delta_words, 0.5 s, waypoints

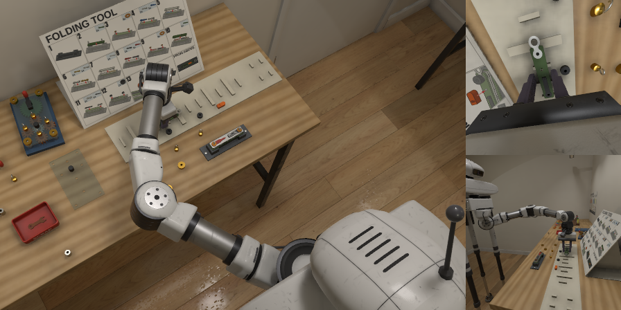R -90 1269 713, 0 100 0, 56 0 -83, 31. Base. Camera 2143, 9 90 43, 100 -10 0

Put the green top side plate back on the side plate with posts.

R right 2 down 1 away 1 B500500500
